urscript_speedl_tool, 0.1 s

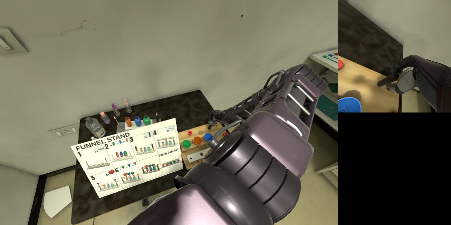R 251 656 435, 0 100 0, -6 0 100, 27, tips 13 19 105, 20 59 105, 6 59 105, -8 34 55, -18 33 50. Base. Head -42 52. Camera 744, 0 79 61, 100 0 0

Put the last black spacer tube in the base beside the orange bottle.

speedl(in_tool([0.001, -0.002, 0.030, 0.00, 0.00, 0.00]), a=5)
rq_move(195)
set_thumb([0.001, 0.017, 0.000])
set_index([0.000, -0.023, 0.000])
set_middle([0.000, -0.023, 0.001])
set_ring([0.000, 0.000, 0.000])
set_little([0.000, 0.000, 0.000])
set_base([0.000, 0.000, 0.00])
set_head([0.00, 0.00])
